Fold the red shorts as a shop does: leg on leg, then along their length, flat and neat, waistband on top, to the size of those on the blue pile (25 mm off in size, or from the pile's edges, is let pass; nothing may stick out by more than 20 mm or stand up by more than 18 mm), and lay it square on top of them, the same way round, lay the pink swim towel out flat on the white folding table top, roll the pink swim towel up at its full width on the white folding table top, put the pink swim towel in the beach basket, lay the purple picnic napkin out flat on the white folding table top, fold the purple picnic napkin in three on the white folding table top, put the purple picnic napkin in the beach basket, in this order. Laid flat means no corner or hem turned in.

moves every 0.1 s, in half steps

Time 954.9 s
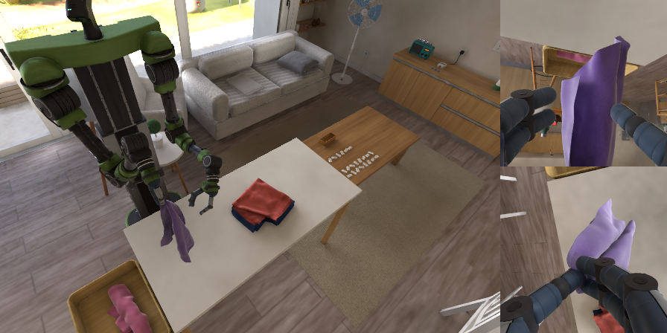C548 R429714397518595475446531578000t500492646i512502647m488503648e366738447 L453775428447558438577501436050t500534645i512467646m488467646e410752537

hold
hold
hold
hold
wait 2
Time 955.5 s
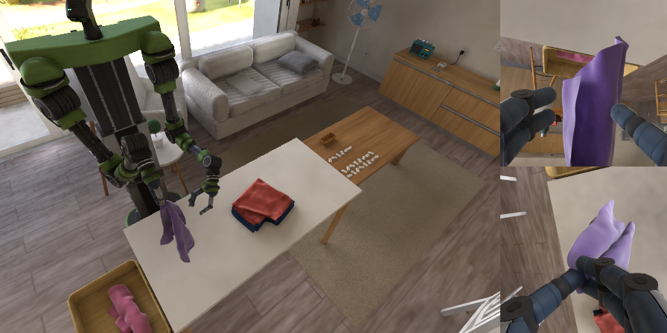C548 R429714397518595475446531578000t500492646i512502647m488503648e366738447 L453775428447558438577501436050t500534645i512467646m488467646e410752537

hold
hold
hold
hold
hold
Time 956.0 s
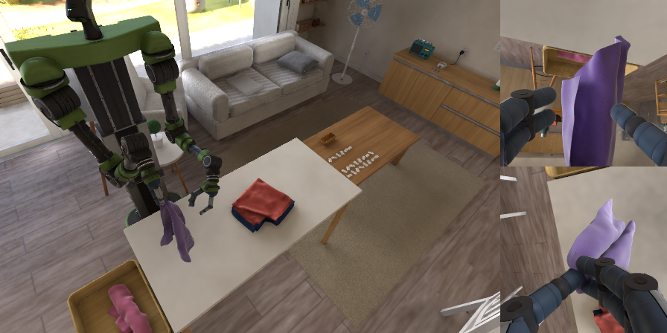C548 R429714397518595475446531578000t500492646i512502647m488503648e366738447 L453775428447558438577501436050t500534645i512467646m488467646e410752537

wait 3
L487510487500502500500
L476520476
L466528466500504500500
L461530464500504500500
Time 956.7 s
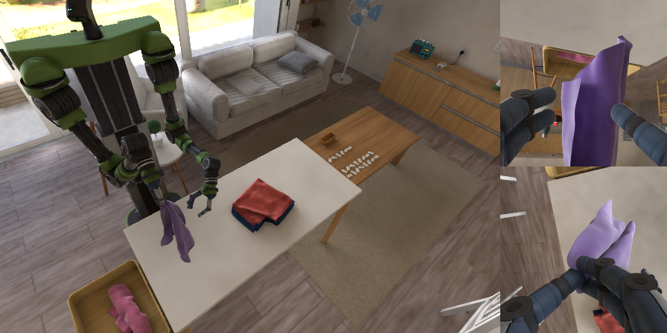C548 R429714397518595475446531578000t500492646i512502647m488503648e366738447 L450777426447558438576501435050t500534645i512467646m488467646e411752537

L460530463500504500500
L463528466500504500500
L475520474
hold
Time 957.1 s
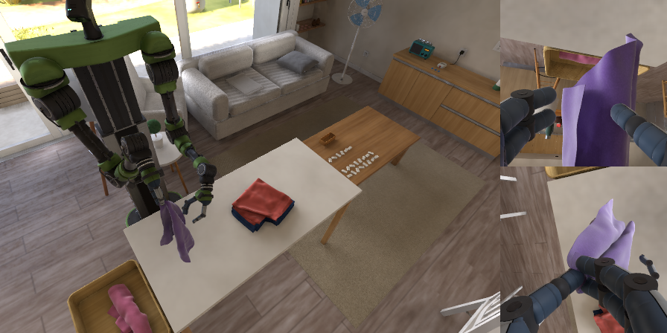C548 R429714397518595475446531578000t500492646i512502647m488503648e366738447 L445782420445558439574501433050t500534645i512467646m488467646e411752535

L492504493
hold
hold
hold
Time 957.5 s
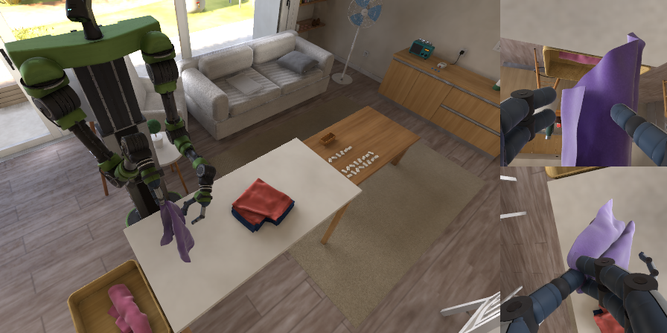C548 R429714397518595475446531578000t500492646i512502647m488503648e366738447 L444782420445558439574501433050t500534645i512467646m488467646e411752535

L491502492t500495500i500504500m500505500
L483506485
L475508479i500504500
L473508478t500495500i500504500m500505500
